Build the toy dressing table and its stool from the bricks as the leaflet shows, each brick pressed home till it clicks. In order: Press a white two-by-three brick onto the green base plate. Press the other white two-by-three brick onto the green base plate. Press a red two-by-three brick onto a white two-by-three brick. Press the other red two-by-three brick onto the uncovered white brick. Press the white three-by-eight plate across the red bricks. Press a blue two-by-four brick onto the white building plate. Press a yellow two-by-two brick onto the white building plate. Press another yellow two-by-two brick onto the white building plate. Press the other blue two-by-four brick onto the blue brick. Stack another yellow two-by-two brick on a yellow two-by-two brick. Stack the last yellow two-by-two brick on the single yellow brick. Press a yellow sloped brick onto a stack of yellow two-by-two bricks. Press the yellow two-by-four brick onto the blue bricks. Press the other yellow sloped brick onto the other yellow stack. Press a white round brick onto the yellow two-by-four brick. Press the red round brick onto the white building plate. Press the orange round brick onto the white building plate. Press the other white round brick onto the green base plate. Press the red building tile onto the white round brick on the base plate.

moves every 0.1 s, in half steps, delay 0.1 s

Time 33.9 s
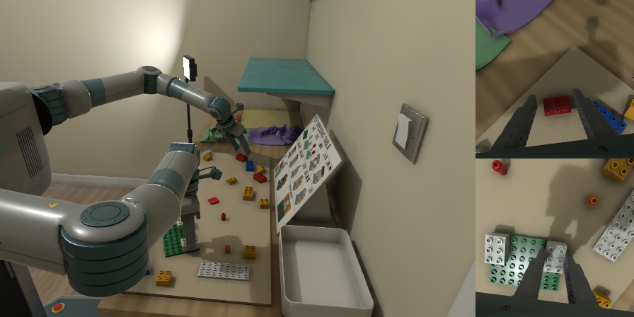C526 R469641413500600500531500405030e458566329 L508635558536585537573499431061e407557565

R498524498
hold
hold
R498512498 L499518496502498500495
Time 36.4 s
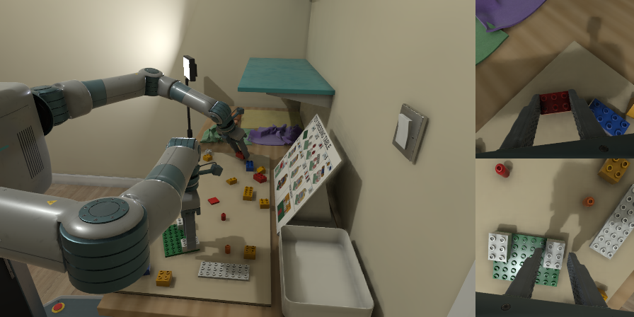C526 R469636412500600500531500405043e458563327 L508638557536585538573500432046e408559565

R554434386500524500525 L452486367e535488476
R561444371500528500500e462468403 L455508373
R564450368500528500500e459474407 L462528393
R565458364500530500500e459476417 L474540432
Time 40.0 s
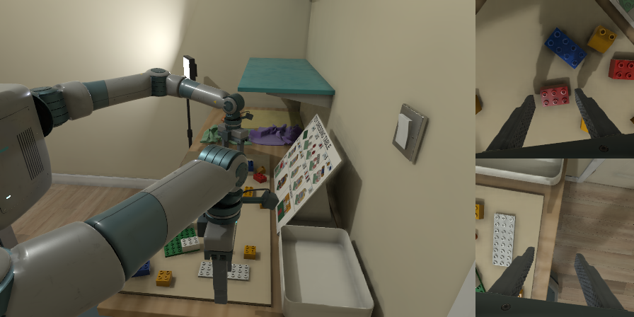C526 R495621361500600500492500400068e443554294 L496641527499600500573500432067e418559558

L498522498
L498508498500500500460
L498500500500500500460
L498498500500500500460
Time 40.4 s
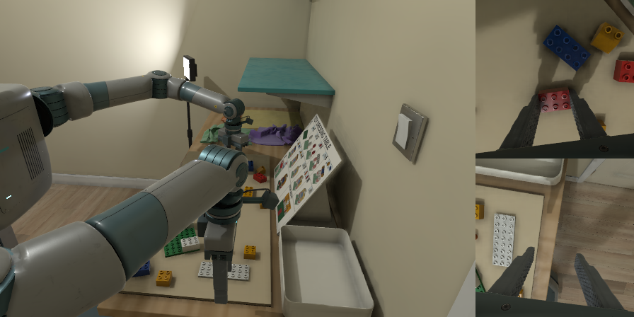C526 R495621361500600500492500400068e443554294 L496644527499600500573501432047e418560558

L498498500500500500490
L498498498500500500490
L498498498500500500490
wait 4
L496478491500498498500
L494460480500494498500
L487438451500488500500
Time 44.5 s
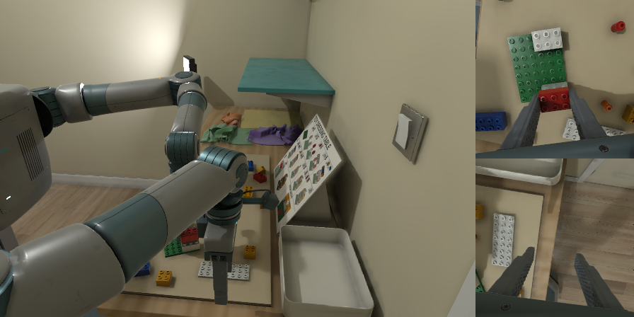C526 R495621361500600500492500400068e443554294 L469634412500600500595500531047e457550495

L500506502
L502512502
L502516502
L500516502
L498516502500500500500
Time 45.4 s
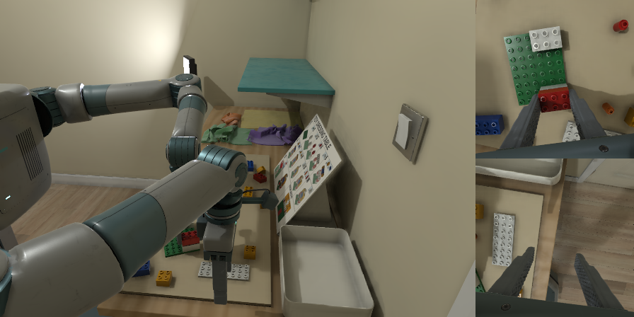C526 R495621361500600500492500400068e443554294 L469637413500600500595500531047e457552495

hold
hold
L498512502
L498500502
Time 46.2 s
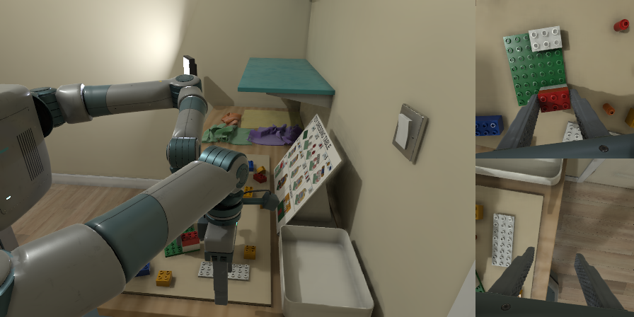C526 R495621361500600500492500400068e443555294 L470637413500600500595500531062e457553495

hold
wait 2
L498494502
L498478502
L499458504
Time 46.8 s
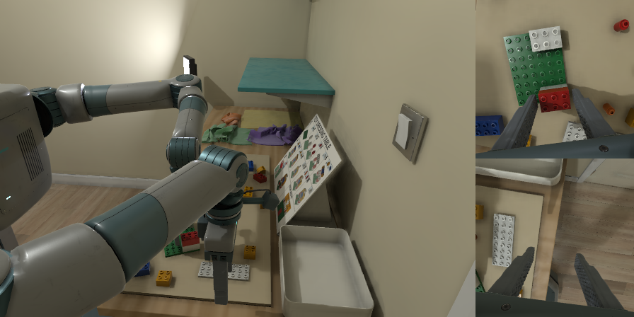C526 R495621361500600500492500400068e443554294 L469637413500600500595500531060e457552495

L506428511
L513410527500498500500
L533418561500494500500
L551440595500490500492
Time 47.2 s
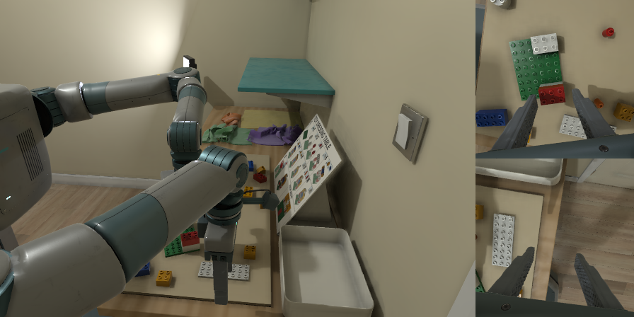C526 R495621361500600500492500400068e443554294 L471626415500600500595500532060e456547497

L566468623500488500500
L572484634500488500500e468502594
L574494636500488500500e467506587
L574500636502488500500e466506579
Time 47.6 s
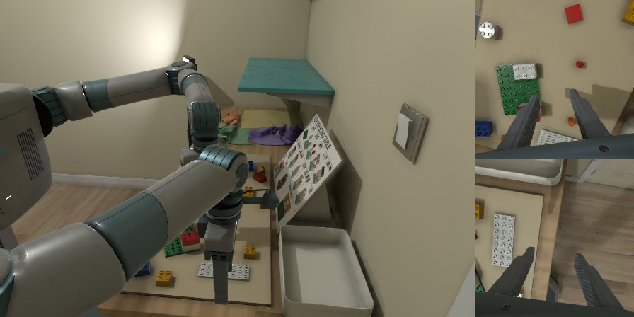C526 R495621361500600500492500400068e443554294 L482620434500600499593500538052e451544511

L574504636502488500500
L574506636502488500500
L574506636500488498500
L574508636500488498500
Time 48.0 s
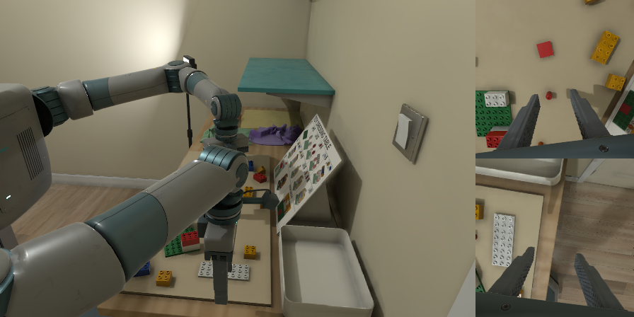C526 R495621361500600500492500400068e443554294 L495621459499600500589501545052e444546527

L574512636500488498500
L574514634502488498500
L574516634502488498500
L574518634502488498500
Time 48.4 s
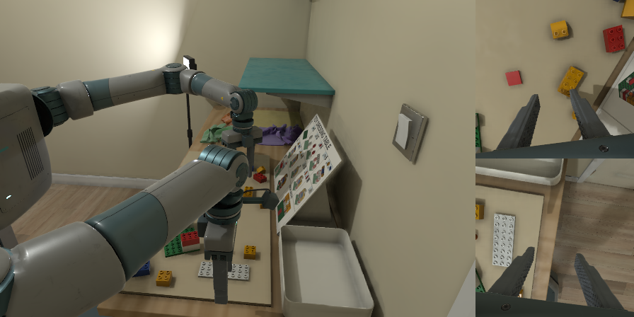C526 R495621361500600500492500400068e443554294 L506623479499600499587501550052e441549533

L574520634500488498500e502518502
L572524632500488498500
L563534616500490498500
L553544596502492498500
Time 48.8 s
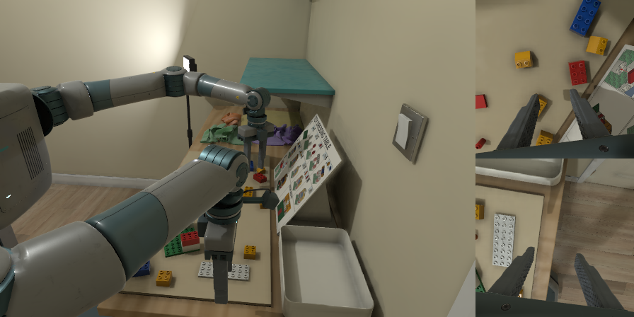C526 R495621361500600500492500400068e443554294 L520628503499600499583501556052e440553534

L533550561502494498500
L517546530
L504532509
hold
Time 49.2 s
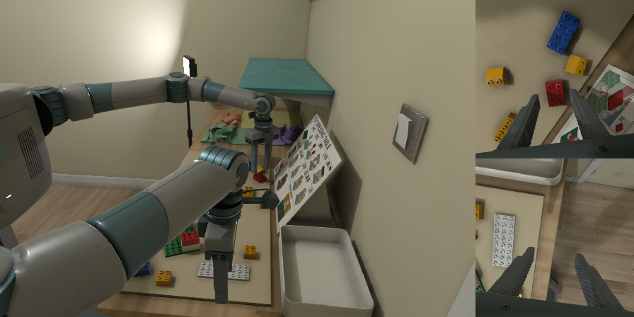C526 R495621361500600500492500400068e443554294 L524635511499600499581501558052e442557533

hold
hold
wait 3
L497496495
hold
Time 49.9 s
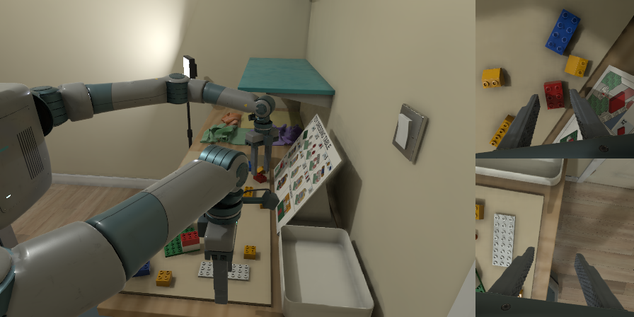C526 R495621361500600500492500400068e443554294 L524636511500600500581500559052e442558533

hold
hold
hold
L498518498
L498538498
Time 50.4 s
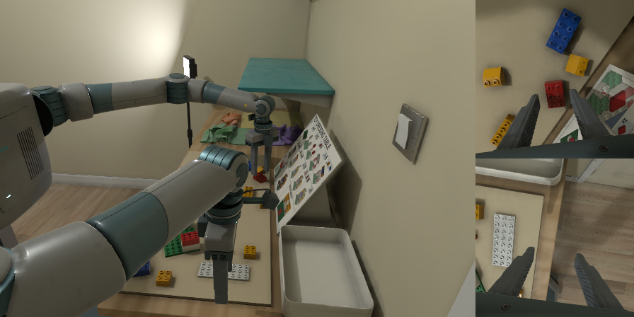C526 R495621361500600500492500400068e443554294 L524636511500600500581500559052e442558532

L498544498
L498536500
L498520500
L496510499500500500460
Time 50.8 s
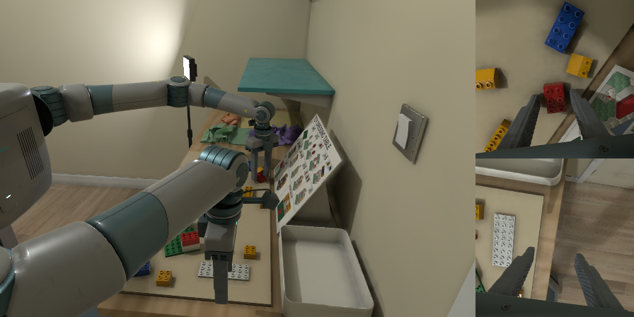C526 R495621361500600500492500400068e443554294 L524642511499600500581501559052e442561532

L498502500500500500460
L498498500500500500460
L498498500500500498490
L498496500500500498490
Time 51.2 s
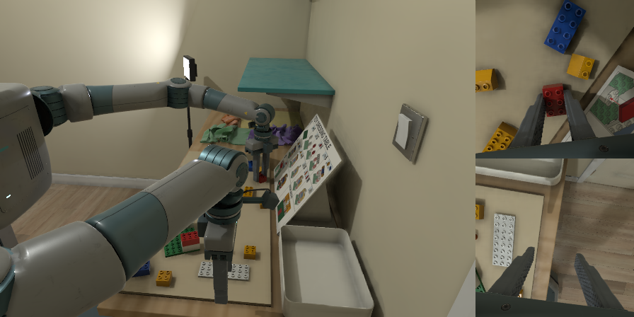C526 R495621361500600500492500400068e443554294 L524644511499600500581501559030e443562531

L498496500500500500490
hold
hold
hold
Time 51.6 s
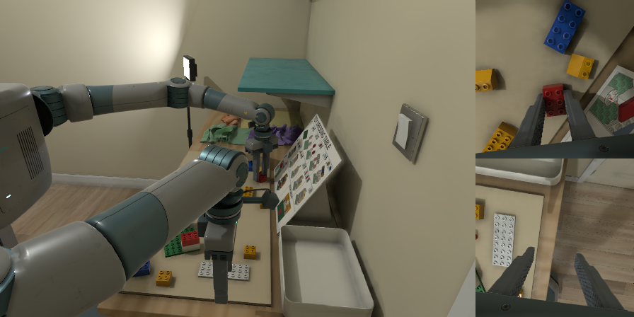C526 R495621361500600500492500400068e443554294 L524644511500600500581501558031e443562532

hold
hold
R497502516 L489480492500506498500
R496508534 L479462480500514498500
R495516560 L460442454500532500500
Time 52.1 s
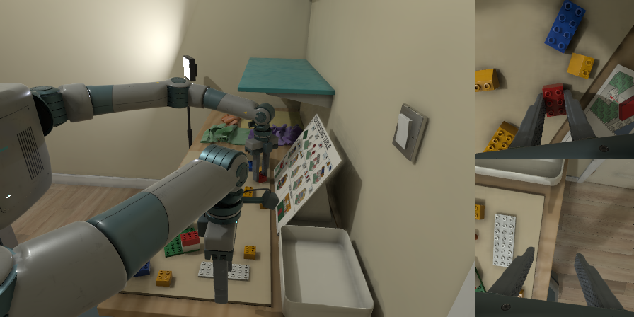C526 R495621363500600500492500400068e444554295 L523642510500600500583500556031e442561533

R495526580 L440434429500550502500
R496538597 L422440410500564502500
R494548607 L411454399500574502500
R494554603 L407470392500578502500e490476510
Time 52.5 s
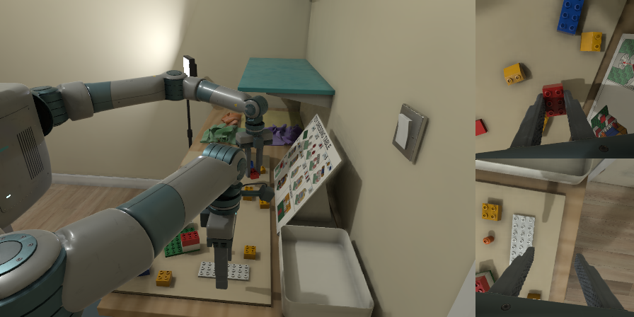C526 R495627378500600500492500400068e450557305 L513632497500600501596499527031e438555538

R495554591 L405480390498580502500
R495546566e524522556 L403486388498580502500
R495534546 L403490388500580502500
R495520526 L403490388500580502500
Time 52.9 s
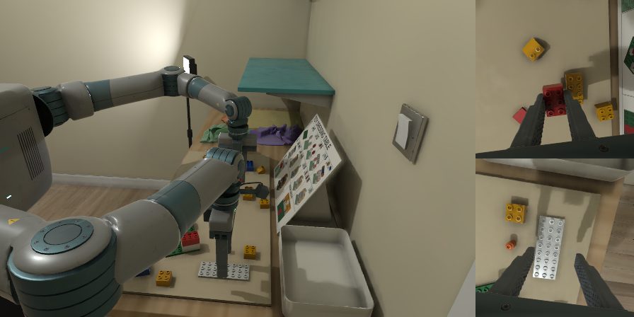C526 R494635389500600499492499400068e454561314 L500630481501600500599499488031e437553539

L403494388500578502500
L403498388500578502500
L403502388500580502500
L406504386500580502500e535496448
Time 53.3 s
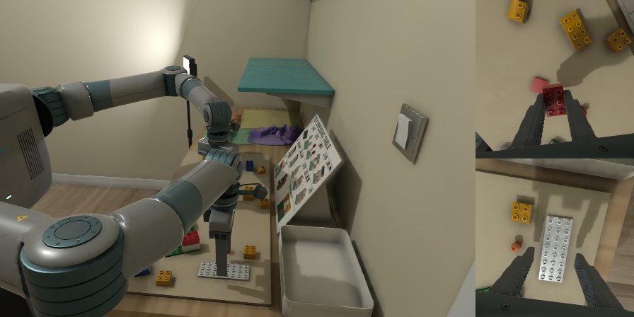C526 R494636392500600500492500400068e455562317 L485629463501600500584500446031e439552535

L407506389500580502500
L409508393500576502500
L413514400500572502500
L430518419500556502500
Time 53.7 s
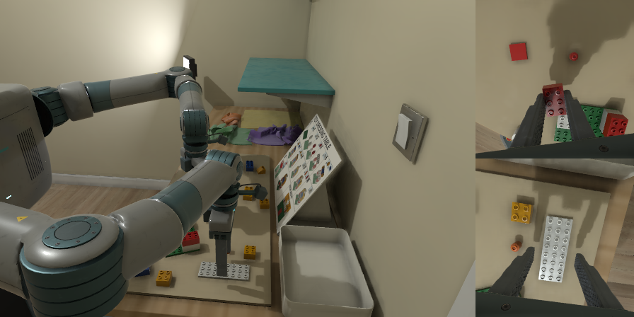C526 R494636392500600500492500400068e455562317 L470631445500600501552500415031e445551526

L450520443500540502500
L470514468498522502500
hold
L493502495498504500500
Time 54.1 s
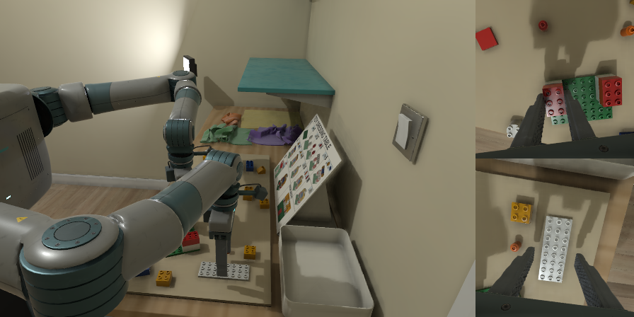C526 R494636392500600500492500400068e455562317 L462634435499600500532500405031e450554518

hold
hold
L498506502
L498512502
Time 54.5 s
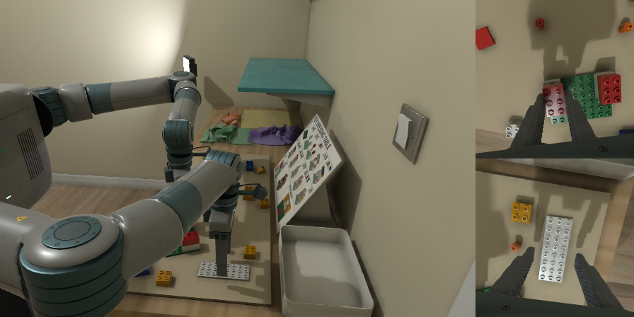C526 R494636392500600500492500400068e455562316 L462634435500600500531500405031e450554518

L497516504
L500516502
L500516502
L498518500
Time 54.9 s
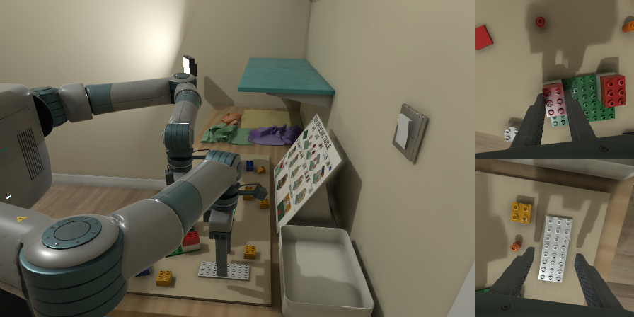C526 R494636392500600500492500400068e455562316 L462637436500600500531500405031e450555518

L498522500
R500500500 L498528500
hold
hold
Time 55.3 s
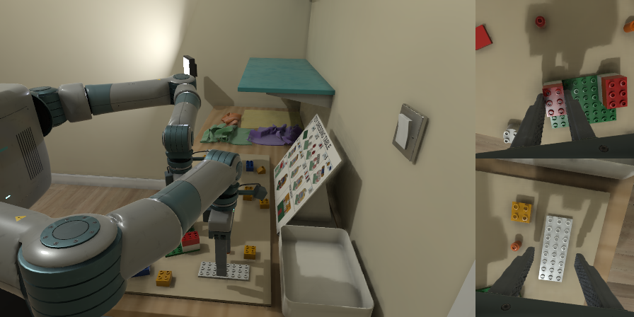C526 R494636392500600500492500400068e455562317 L462638435500600500531500405031e450556518

hold
R500520500 L498510500
R500538500 L498500500
R498544500 L498498500
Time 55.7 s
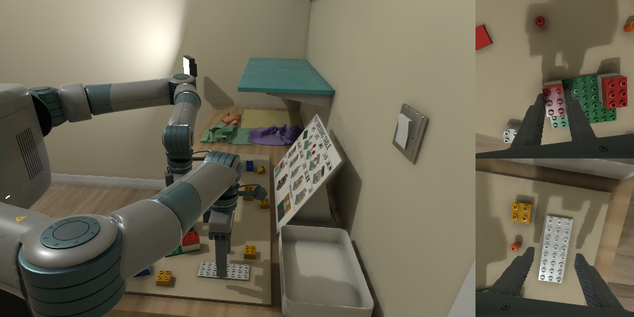C526 R494638392500600500492500400068e455562317 L462638435500600500531500405031e450556518

R498534500 L498498500500500500514
R496520499 L498498500500500500513
R496510499
hold
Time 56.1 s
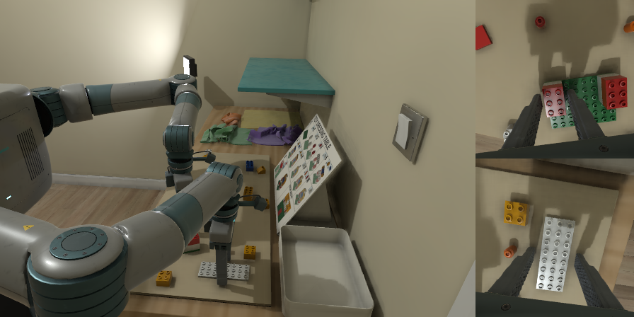C526 R494644392500600500492500400068e455566317 L462638435500600500531500405044e450556518

R498500500500500500460
R498498500500500500460
R500498500500500500460
R498498500500500500490
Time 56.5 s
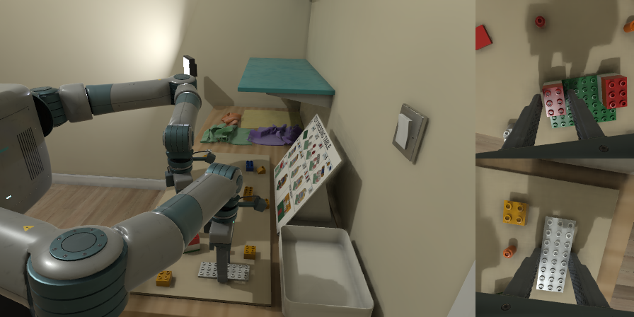C526 R494644392500600500492500400047e455566317 L462638435500600500531500405044e450556518

R498498500500500500490
R498498502500500500490
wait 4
R495478503500502500500 L498476500
R490454508500508500500 L501452504500498500500e495466507
R480418521500522500500 L510420522500492500500
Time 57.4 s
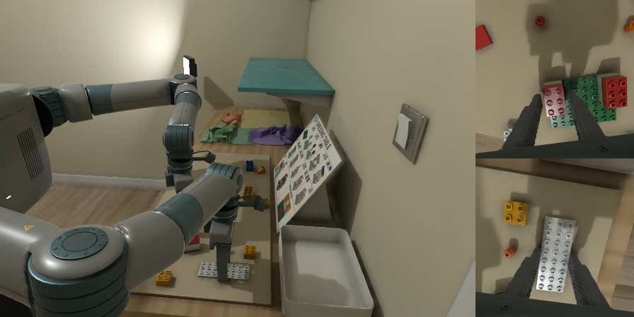C526 R494643392500600500492500400047e455565317 L462636436500600500531500405044e450554518

R467398536500538500500 L522406545500484500500
R453406552500554500500 L541418583500472500500
R440432566500566500500 L559444617500460500508
R435462573500574500500 L571472638500452500500
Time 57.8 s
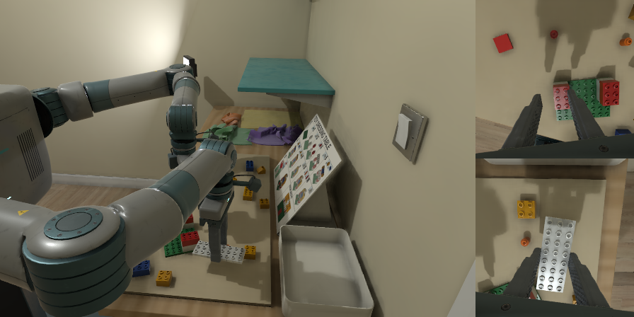C526 R488628398501600500470500405047e456557321 L466623444500600500541500409044e444547528

R433482575500578502500 L576488647502448498500e443502587
R433494575502580502500 L577498649505446497500e447502573
R433502575502580500500 L579502652508446491500e451500562
R433510575502580500500 L578504654510446490500
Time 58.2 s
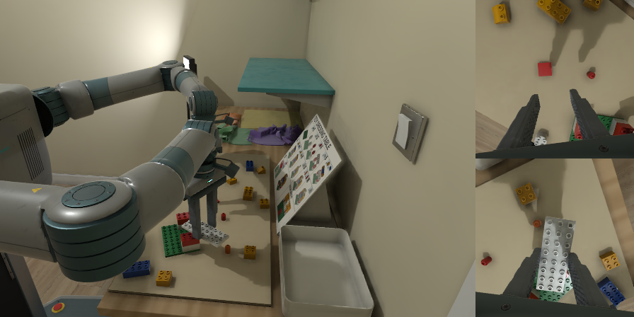C526 R478625410500600500432500427047e458555329 L479621468500600501566500425052e434547542

R435516573502576500500 L578506654512448488500
R446520559500564500500 L578510654514448490500
R459522543500548500500 L578512654516448491500
R475516524500528500500 L579516652516446493500
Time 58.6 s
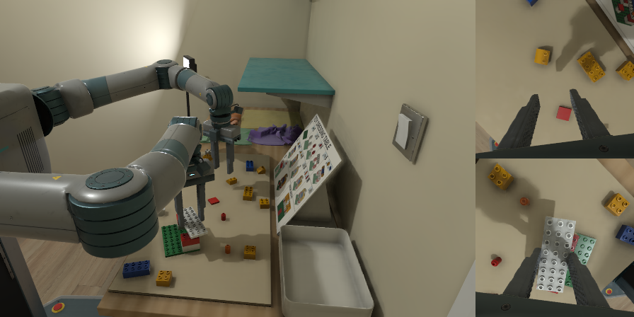C526 R468628422500600500408500460047e460557338 L492622494504600507585500448052e428549548

R486508510502514500500 L577516651516446493500e500510502
R493502503 L575518651518448493500e510510492
L573522650518448493500e520512481
L567534639517452495500
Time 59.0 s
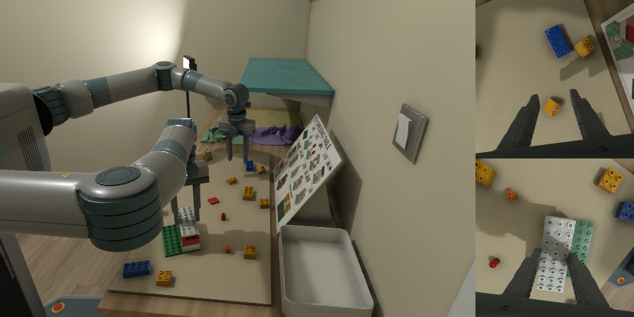C526 R466630424500600500405500469047e460557339 L503625516503599515596501472052e428550549

L560544622515458497500
L541548583511472498500
L524546545507484497500
L509532516505494497500
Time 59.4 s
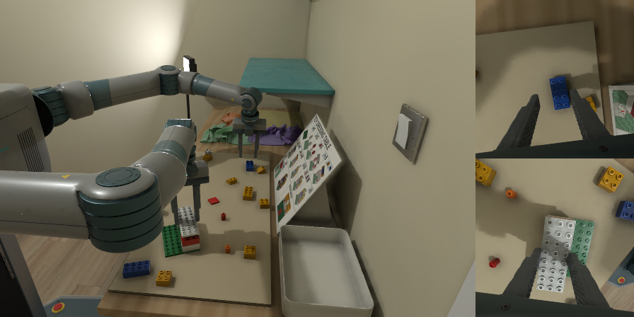C526 R466630424500600500405500469047e460557339 L513631537499597523600502497052e432554545

hold
hold
hold
hold
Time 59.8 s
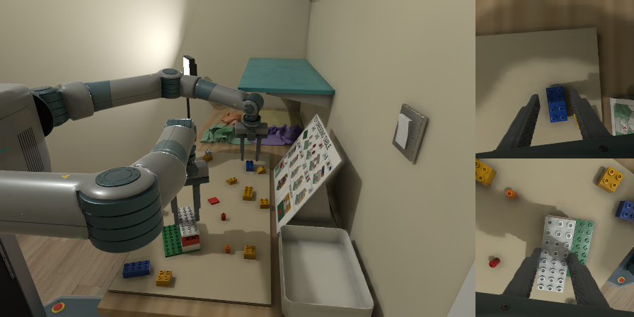C526 R466630424500600500405500469047e460557339 L515636540499597525600501500052e433556544

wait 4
L498496498
hold
hold
R498506498
R496512497
R496516497
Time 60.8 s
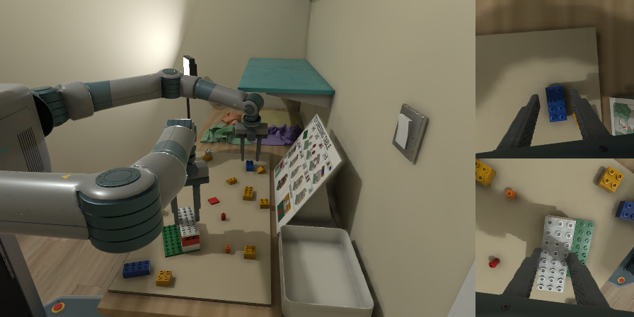C526 R466631424500600500405500469047e460558339 L515636539500597525600500500052e433556544

R498514500
R498514500
R498514500 L496496497
R498520498
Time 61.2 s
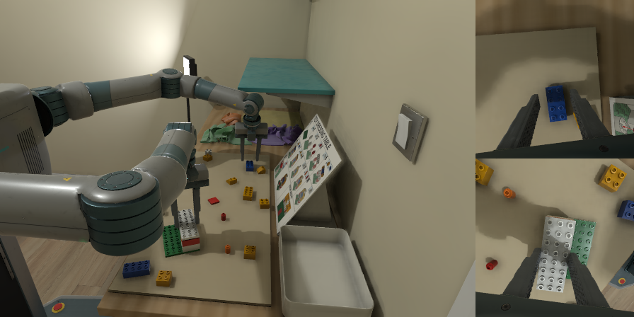C526 R465632424500600500405500469047e460559340 L515636539500597525600500500052e433556544

R498526498
R498530498
R498536498
hold
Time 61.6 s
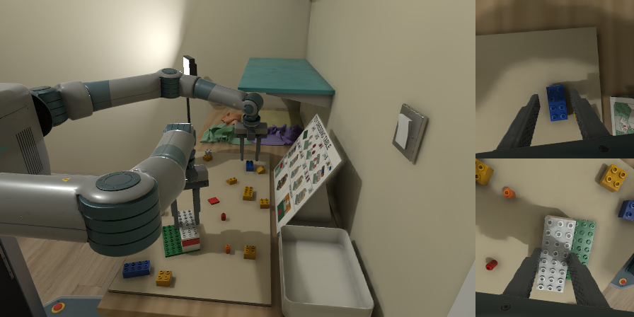C526 R465633424500600500405501469047e460560340 L514636539500597525600500500052e433556544

hold
hold
R498514498 L502520498
R498502498 L503538496
R498500498 L501544496
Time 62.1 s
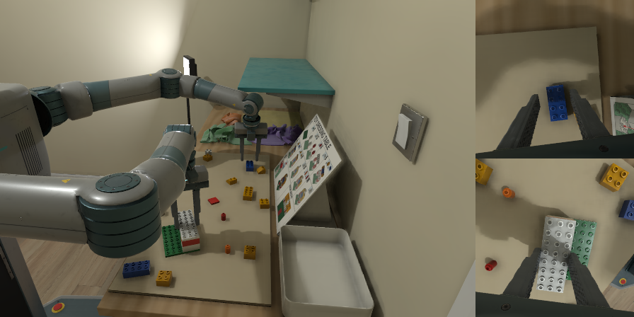C526 R465633424500600500405500469047e460560340 L515636539500597525600500500052e433557544

R498500498500500500514 L498534498
R498500498500500500513 L496518499
hold
hold
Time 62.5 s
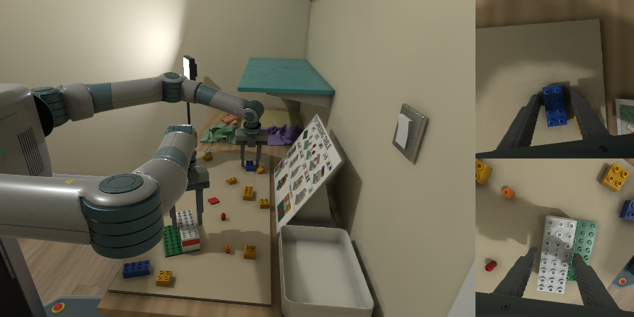C526 R466634424500600500405500469061e460560339 L515643539500597525600500500052e434560543

L498498498500500500460
L498498498500500500460
R498498500 L498498498500500500460
L498498500500500500490
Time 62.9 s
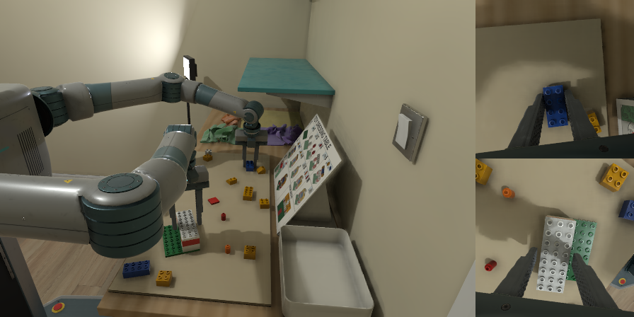C526 R466634424500600500405500469060e460560339 L515643539500597525600500500031e434560543

L498496500500500500490
L498496500500500500490
hold
hold
L496498497
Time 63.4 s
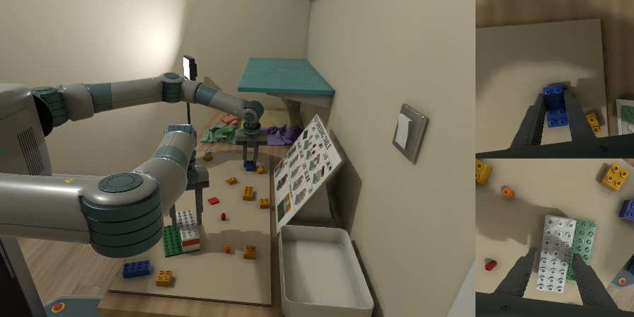C526 R465633424500600500405500469060e460560340 L515643539500597524600500500030e434560543

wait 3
R494480491500502500500 L498480498
R490460480500504500500 L496464491
R475444450500510500500e491460453 L490454468
R458440421500516500492 L483458442
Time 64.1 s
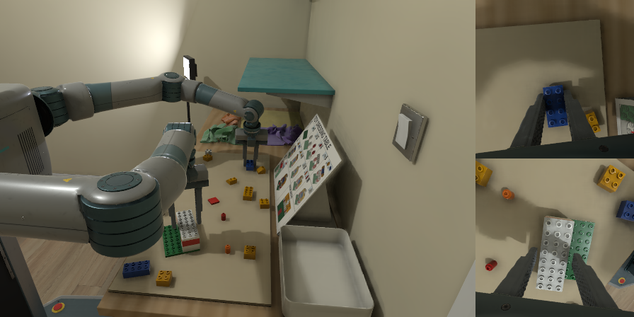C526 R465630423500600500405500470060e460557337 L515640539500597524600500500030e433558544

R444446389500522500500 L477484426
R435454369500526500500 L478512424
R431466359500528500500 L482532444
R430476356500528502500 L488536465500500500500
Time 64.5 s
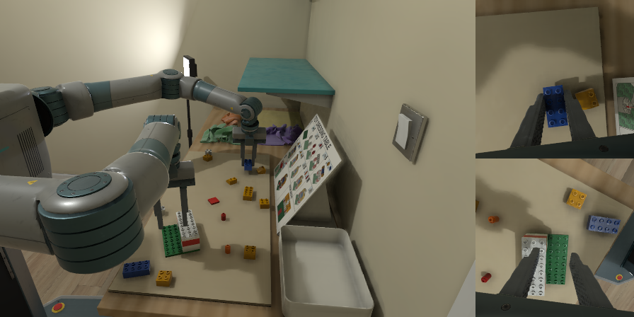C526 R458622408501600500402501480052e456552323 L512638529500597525600500500030e434557543

R431488362500528502500 L493526484
R436496376498526502500e438500380 L497514493500500500521
R448504400498520502500e446498410
R463508430498514502500
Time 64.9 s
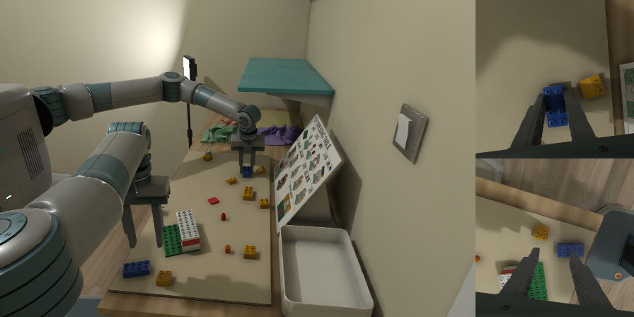C526 R446619383501600501400501497052e444550296 L511643525500597525600500500050e435559542

R477508459 L498498500
R489504482500504502500 L498496500
L498482500
L498468498496500499500
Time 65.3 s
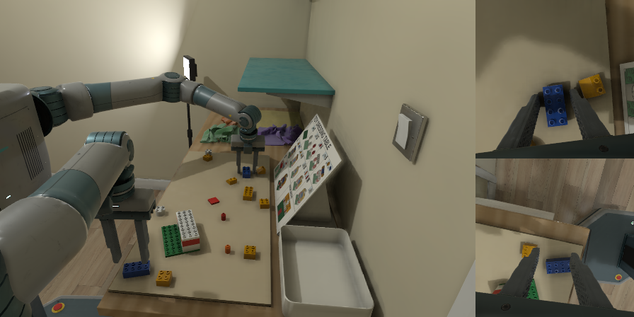C526 R443621377501600500400501502052e441550292 L511643525499597525600501500051e435559542

L498460491482500499500
L496462487467500500500
L497472485461500501500
L499482485463500501500e482504517
